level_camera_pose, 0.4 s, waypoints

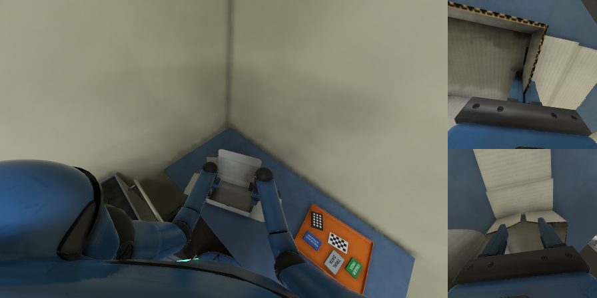R 168 808 340, -1 100 0, -32 0 -95, 64. L -67 877 417, 0 100 0, -95 0 33, 7. Base. Camera 893, 0 77 64, 100 0 0
R542702335499600500468500405064 L483719354500600500405500533007 B500500500

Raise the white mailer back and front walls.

R542703335499600500468500405064 L484722354500600500405500533000
